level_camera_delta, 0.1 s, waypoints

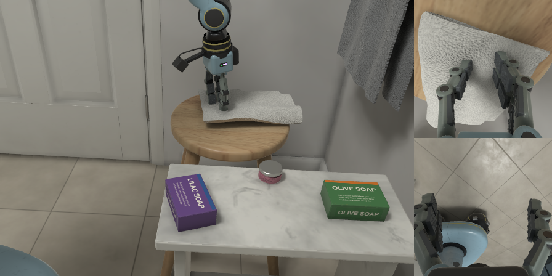R -260 344 -218, 0 100 1, -73 0 -68, 104. L 49 476 866, 10 99 6, -37 -2 93, 30. Camera 955, 2 56 83, 100 -4 0

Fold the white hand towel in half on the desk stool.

R500500500499500500500 L526500493500500499500
